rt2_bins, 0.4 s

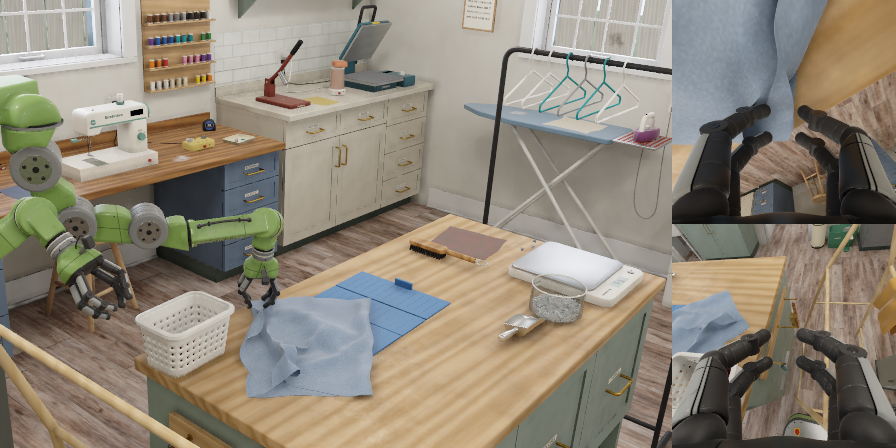R 456 137 1162, 73 24 -64, 20 -97 -14, 28, tips 19 -22 146, 18 22 147, -18 22 147, -18 -22 147. L 327 682 929, -18 5 -98, -61 -79 7, 29, tips 18 22 147, 18 -23 146, -18 -22 147, -18 22 147. Camera 1706 -711 1924, -58 73 -36, 77 64 5

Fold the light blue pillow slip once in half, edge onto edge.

0 128 128 128 128 128 128 198 128 128 128 128 128 128 128 128 128 128 128 128 129 128 141 128 128 128 197 128 128 128 128 128 128 128 128 128 128 128 128
